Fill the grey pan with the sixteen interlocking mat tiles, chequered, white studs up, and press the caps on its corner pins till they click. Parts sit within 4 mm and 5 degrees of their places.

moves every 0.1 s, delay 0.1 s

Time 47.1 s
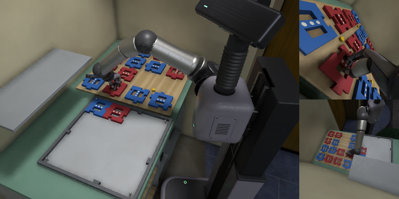C544 R454699483510599496538500592011t513528604i519551605m504552604r492535548e494609439

R499497500t502518493r499501499
R499492500
R498486499
R498483499
R496486499500497500500
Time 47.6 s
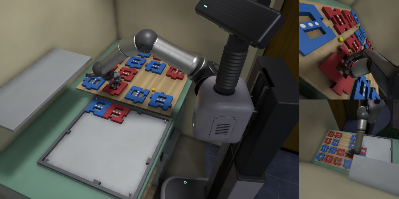C544 R454696483510599496539500592011t513528604i519552605m504551604r491536547e495607438

R493491500500493500500
R490495501500487500500e508489507
R488497501500483500500e507489506
R487497500500480500500e508488505
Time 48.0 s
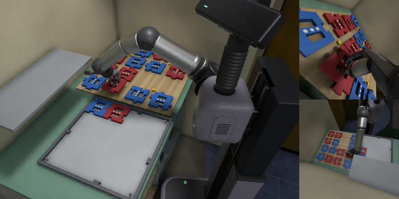C544 R452693483510599497530500595011t513528604i519552605m504551604r491536547e496605439

R485497498500478500500e508487503
R483498496500476500500e508488503
R482499495500475500500
R481499494500475500500
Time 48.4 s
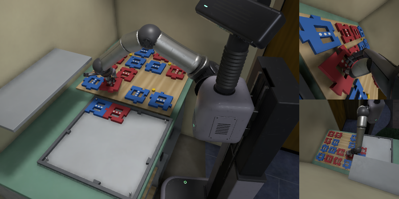C544 R448692483510599499506500600011t513528604i519552605m504551604r491536547e497603438

R481499493500475500500t501518493i499490496
R482499492500475500500
R483500491500475500500
R482500489501476500500
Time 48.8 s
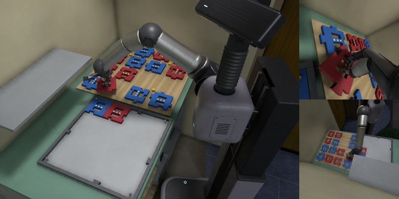C544 R442692481510599502478500597011t512528604i519551605m504551604r491536547e498601438

R482501488501476500500
R482501487500476500500
R482501486500475500500e507492509
R483500485500475500500
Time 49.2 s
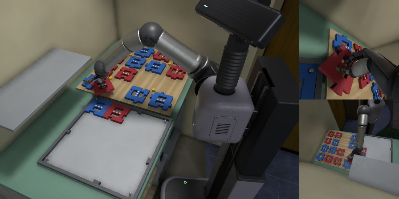C544 R437692478509599505452500588011t512528604i519551605m504551604r491536547e498600438

R483501484500475500500
R484502483500476500500
R484502482500476500500
R484502481500475500500
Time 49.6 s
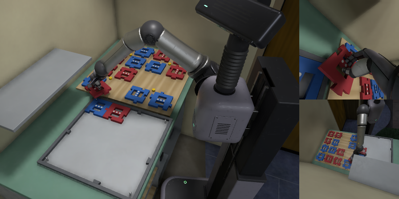C544 R432692473507599508430500571011t512528604i519551605m504551604r491536547e499600439

R484501481500475500500
R484500479500475500500
R485499479500476500500
R486499477500475500500
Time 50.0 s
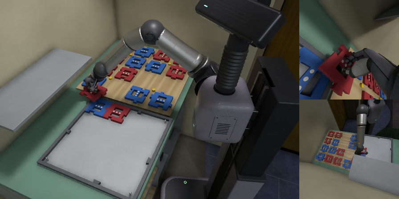C544 R428692467505599509413500549011t512528604i519551605m504551604r491536547e499600441

R488499476500475500500
R489500476500475500500
R490500475500476500500
R491501475500476500500
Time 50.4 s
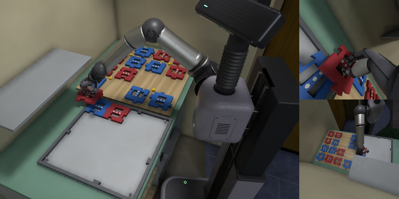C544 R424691459503599511403500523011t512528604i519551605m504551604r491536547e501601447

R493502475500475500500
R494502476500475500500
R495502476500475500500
R495501476500476500500
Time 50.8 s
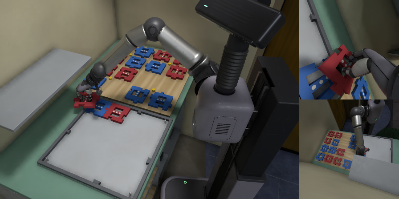C544 R422692451500599511400500495011t512528604i519551605m504551604r491536547e502604455

R496501476500476500500
R496501477499475500500
R498501477499475500500
R499501478500475500500
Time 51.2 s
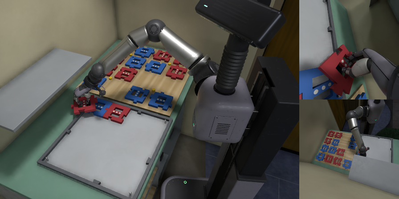C544 R421692443497599510405500468011t512528604i519551605m504551604r491536547e503612464

R501501478500475500500
R502501478500475500500
R503502480500475500500
R504501481500475500500
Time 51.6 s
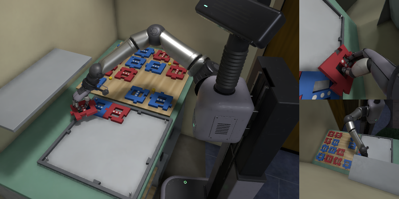C544 R422692436494599509418500443011t512528604i519551605m504551604r491536547e504620469

R505502481500475500500
R505503482500475500500
R506504483500476500500
R506505485500477500500
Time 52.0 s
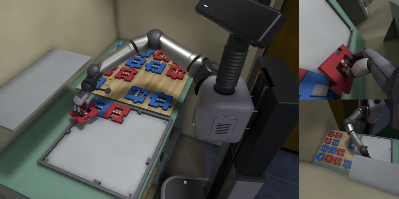C544 R424692430492599507437500423011t512528604i519551605m504551604r491536547e503626471

R507505487500479500500
R506505489500482500500
R504505491500486499500
R502506495500491499500
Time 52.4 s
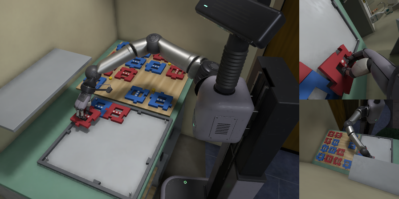C544 R426693427490599505456500410011t512528604i519551605m504552604r491536547e502630470

R500508497
R499508499
R499507499
hold
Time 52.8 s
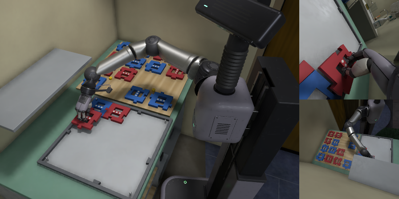C544 R427695426491599504461501408011t512528604i519551605m504552604r491536547e501631470

hold
hold
hold
R497502501498500500500
R496503502497500500500
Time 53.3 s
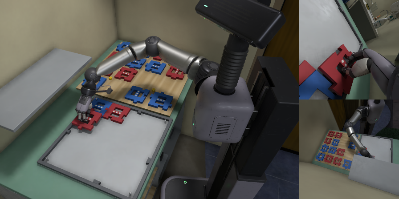C544 R427696426491599504461501408011t512528604i519551605m504552604r491536547e501632470

R496503503
R497503502
R499503500
R499503500
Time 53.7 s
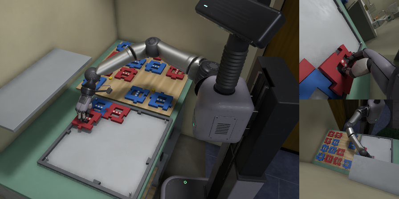C544 R427697426491600502461498408011t512528604i519551605m504552604r491536547e501633470

hold
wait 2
R498502499
R498503498
Re508502509
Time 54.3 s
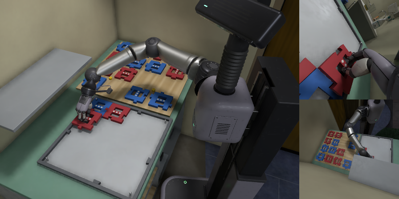C544 R427697426491600502461498408011t512528604i519551605m504552604r491536547e501633470

R498503499
hold
hold
R498502499
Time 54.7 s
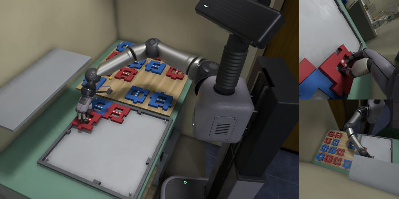C544 R427698426491600502461498408011t512528604i519551605m504552604r491536547e501635471

Rt501517493i499490496
hold
hold
hold
R498500499500501501500
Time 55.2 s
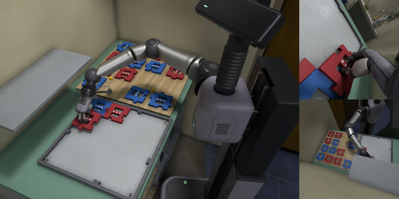C544 R427698426491600502461498408011t512528604i520551605m504551604r491536547e501635471

R498499499500502502500
hold
R499500500500502501500
hold
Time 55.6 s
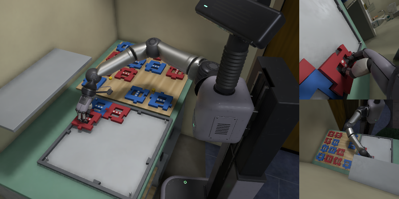C544 R426697426489599502460497409011t512528604i520551605m504551604r491536547e502634471

hold
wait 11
R498501498
R498501498501501499500
Rt503518494
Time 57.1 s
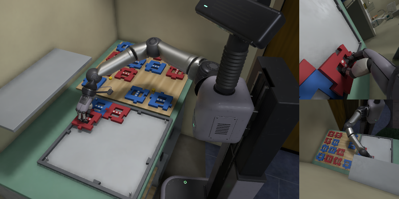C544 R427697426489599502459497409011t512528604i520551605m504551604r491536547e502634471

hold
R499501499500500500500
hold
hold
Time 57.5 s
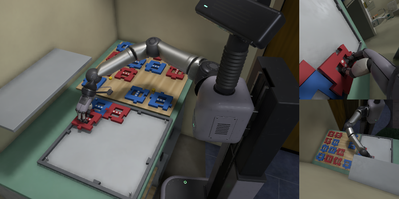C544 R427697426489599503458498409011t512527604i520551605m504551604r491536547e502633471

hold
R498501499501499499500t503524489i498487495m500489495
R498500499502498499500t503526489m500488495
Rt503526488i498486494m500487494
R498500499502499499500
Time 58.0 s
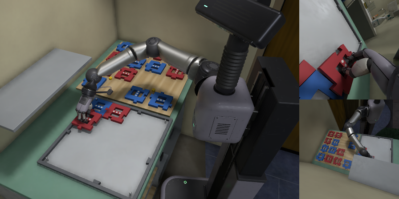C544 R427697426490599503459499409010t512528604i520551605m504551605r491536547e502633471

hold
hold
hold
R498502500500501500500
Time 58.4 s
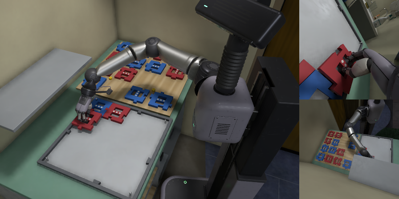C544 R427697426490599505460500408010t512528604i520550604m505551605r491536547e501633470

R498502501
hold
R498502501
hold
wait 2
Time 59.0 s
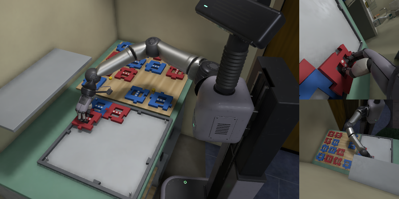C544 R426697426490599504459500409010t512528604i520550604m505551605r491536547e501633470

R498502498
hold
R498503498
R498503499
R498504500
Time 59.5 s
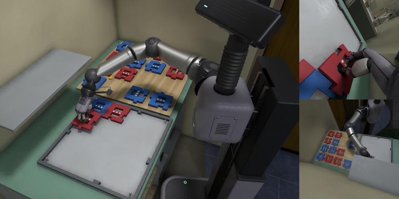C544 R426698426490599504459500409010t512528604i520550604m505551605r491536547e501633470

R498504499
R498505499
Rt504526488
hold
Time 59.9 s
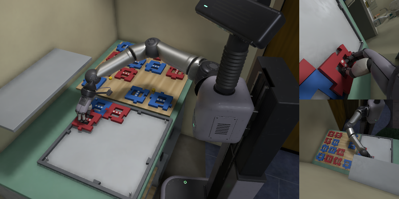C544 R426699426490599504459500409010t512528604i520550605m505551605r491536547e501634470

hold
hold
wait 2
R498503500
hold
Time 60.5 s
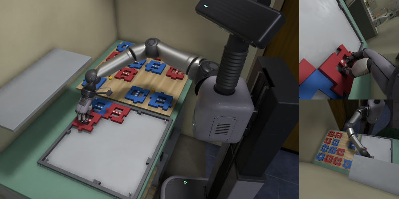C544 R426699426490599505459500409010t512528604i520550605m505551605r491536547e501634470

hold
hold
R498501499
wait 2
R498503499500500501500
R498505499
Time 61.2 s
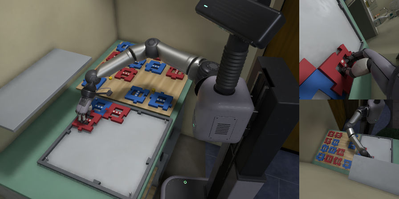C544 R426699426490599504459500409010t513528604i520550604m505551605r491536547e501634470

R499507500
R499507500
R499507500
R499506499
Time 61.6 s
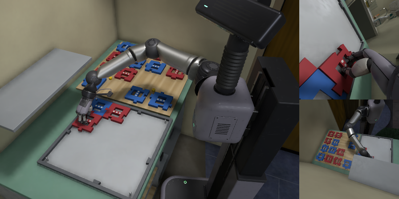C544 R426701426489599504459500409010t513528604i520550605m505551605r491536547e501635470

hold
hold
R499502499500500500500
hold
R499502500
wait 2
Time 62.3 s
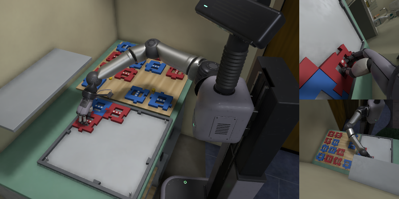C544 R426701426489599504459499409010t512528604i520550604m505551605r491536547e501635470

R498501500
R498500500
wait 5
R498500499
hold
hold
hold
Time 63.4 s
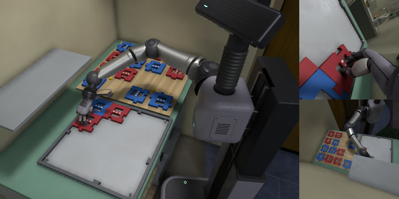C544 R426701426489599504459499409010t513528604i520550604m505551605r491536547e501635470

hold
R499501500
R499502500500499500500
hold
R499503500
hold
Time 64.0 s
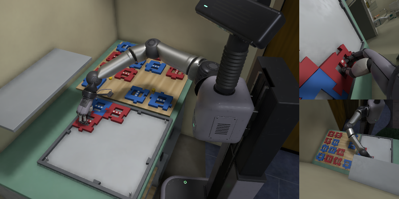C544 R427701426489599504460499408010t513528604i520550604m505551605r491536547e501635471

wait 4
R499502500
hold
hold
R499503500t505526488i497485494
R500503499
hold
hold
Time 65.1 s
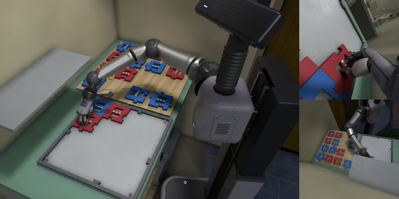C544 R427701426489599504460499408010t513528604i520551605m505551605r491536547e501635471

hold
Rt498493500i500504500m500502500
Rt498489500i500505500m500503500
R499503500t498486499i501505500m500503500
Rt499494500
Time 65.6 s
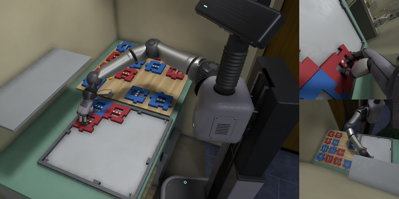C544 R427701426489599504460499408020t511521604i520554605m505553605r491536547e502635471

Rt500502500i500499500m501500500
Rt501507501i500497500m501499501
Rt503511501m501498501
Rt501505501m500496501
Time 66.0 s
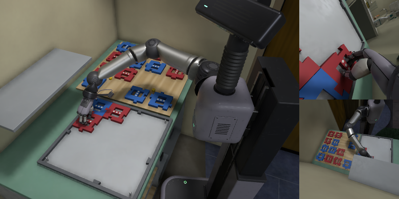C544 R427701426489599504460499408018t511523604i521554605m505553605r491536547e502635471

Rt500499500m499495500
Rt499496499m499495498
Rt499492499m499496497
Rt499498499m499498498
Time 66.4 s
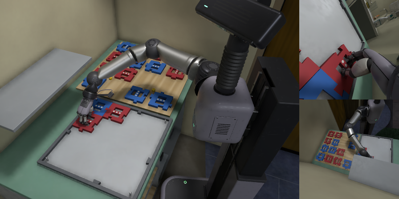C544 R427701426489599504460499408016t512524604i521553605m505551605r491536547e501635471

Rt500501500m499500498
Rt500503500m500500498
R497501500m501500498
R497499499i499499500m502499499
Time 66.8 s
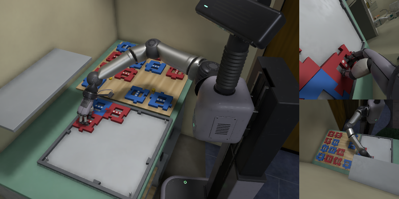C544 R427702426489599504460499408017t512523604i521553605m504552604r491536547e502635471

R498496498m502498500
R499493498i498498499m501497501
R499492498i500499499m500496501
R499491499m499496501
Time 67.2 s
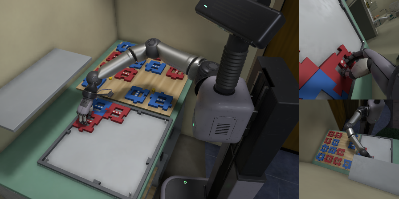C544 R427700426489599504460499408016t512523604i519552604m506551605r491536547e502634471

R499491502500502500500i501501500m498499500
R502491506500505500500i499501501m498502500
R505490512500510500500t500499500m499503500
R509489517500514500500i498500501
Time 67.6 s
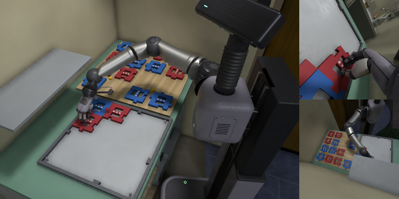C544 R428697427489599504457499410016t512523604i519553605m504550605r491536547e504631473

R512491522500518500500
R515494526500521499500
R517497528500522499500e535480525
R519499529500523499500t500500501e536480523
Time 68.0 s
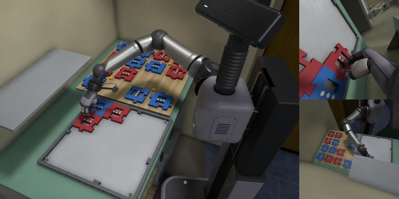C544 R432693435490599507440499420017t511523604i518553605m504552605r491536547e511624478

R521500528501524500500e536480521
R523501527501524500500e536478517
R524502526500524500500
R524503525500524500500
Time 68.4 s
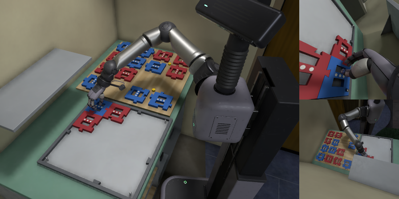C544 R439693444492599510421500439017t511522605i518553605m504552605r491536547e519617482

R525503525500524499500
R526503525500524499500e539497519
R528502525500524499500e544508524
R529501525500525500500e549518526
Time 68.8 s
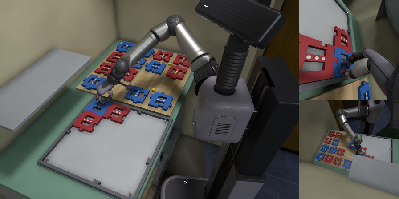C544 R448693453495599511408500461017t511523605i518553605m504552605r491536547e528614486

R530501524500525500500
R530501522501525500500
R530501519501524500500e552542523
R531502517501524500500e555562521
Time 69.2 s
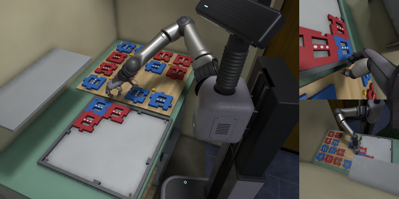C544 R459693461498599512401499488017t511523605i518553605m504552605r491536547e541621493

R532503514500523499500e556581516
R534504513500523499500e556590508
R534504511500523499500
R533504513501522499500
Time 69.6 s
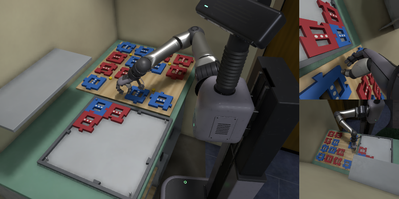C544 R471693466501599511401499513017t511523605i518553605m504552605r491536547e556642497

R531504512501520499500
R526504509501516499500
R518505505501512499500
R508506502
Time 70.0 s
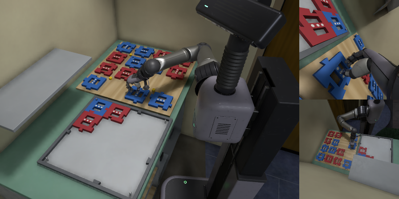C544 R482694470503599511406499535017t511523605i518553605m504552605r491536547e565656494

R501506499500503499500
R497505498
R496504498
hold
